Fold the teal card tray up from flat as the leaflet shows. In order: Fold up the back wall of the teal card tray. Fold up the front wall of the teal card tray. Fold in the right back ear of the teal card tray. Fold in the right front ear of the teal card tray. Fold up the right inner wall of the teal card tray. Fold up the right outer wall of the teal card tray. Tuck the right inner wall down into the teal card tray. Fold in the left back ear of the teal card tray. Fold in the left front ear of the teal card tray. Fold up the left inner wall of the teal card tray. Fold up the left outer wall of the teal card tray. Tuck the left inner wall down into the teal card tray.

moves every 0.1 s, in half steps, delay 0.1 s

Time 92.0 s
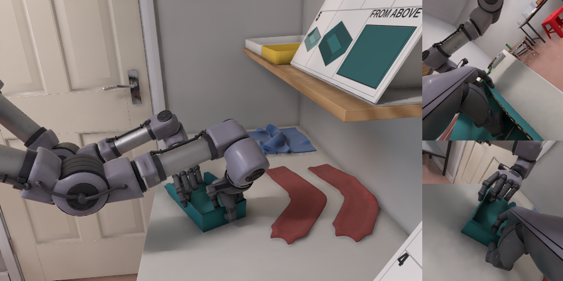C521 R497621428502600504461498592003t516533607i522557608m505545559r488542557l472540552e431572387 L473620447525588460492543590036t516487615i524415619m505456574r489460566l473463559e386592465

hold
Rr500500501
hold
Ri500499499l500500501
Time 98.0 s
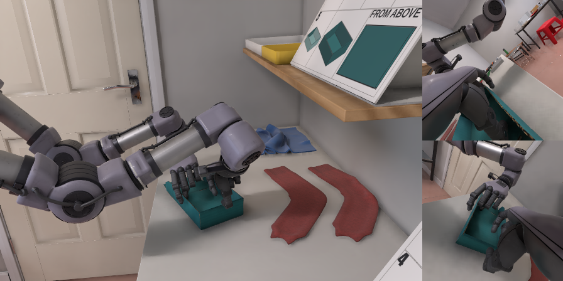C521 R494609431499599512476488596024t515518609i523572609m505543573r489540565l473538559e427578385 L471616447521588457497545589052t518503616i524415619m505456574r489460566l473463559e388591467

R490496521518532503500t500489510i501511509l500500501 L503448501500498500500t498491501
R488494522518532503500i500506508 L506450501500494500500t498490501
R488494522518532503500t500496503i500504505 L512468516497484502500
R488494522520532501500 L523488533493474504500
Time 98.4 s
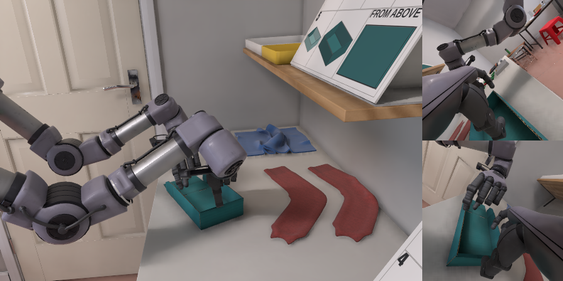C521 R492608436502597524499476597041t515508618i524583618m505544574r489540566l473538559e419587384 L473606448523588457493545589042t516493618i524415619m505456574r489460566l473463559e389590467

R487496525520532501500 L530498547492466505500
R486496523517528501500 L533498548492466505500
R490498514510518501500 L535500547492466505500
L536500546493466504500
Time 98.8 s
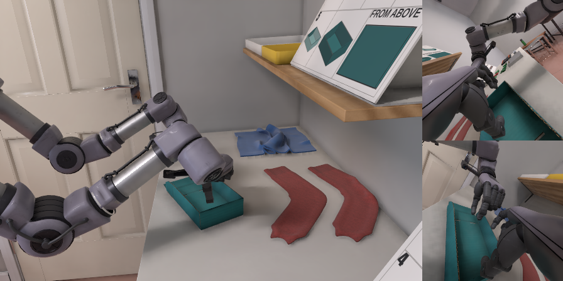C521 R490606440506594534517465592041t515508618i524584619m505544574r489540566l473538559e412592385 L479605456528586458473549583041t515492618i524415619m505456574r489460566l473463559e388591472

L538500544493466504500
L537500543493464504500
L535500544493464504500
L533500543493466504500
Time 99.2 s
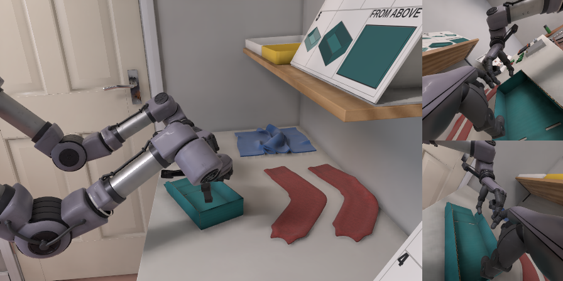C521 R490606440507594535518465592041t515508618i524584619m505544574r489540566l473538559e410593385 L488605467535586462449552569041t515492618i524415619m505456574r489460566l473463559e387591476

L534498542492466503500
L532498539495468503500
L519498526497480502500
hold
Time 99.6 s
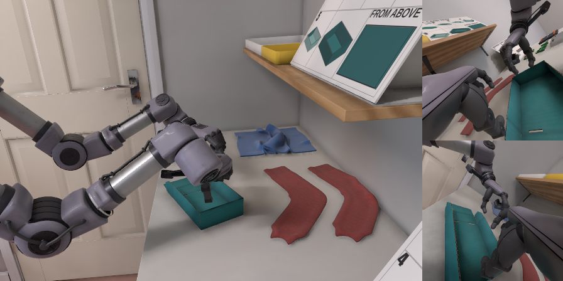C521 R490606440507594535518465592041t515508618i524584619m505544574r489540566l473538559e410593385 L494604475540585466435553555041t515492618i524415619m505456574r489460566l473463559e387590478

hold
hold
hold
hold
B500495506
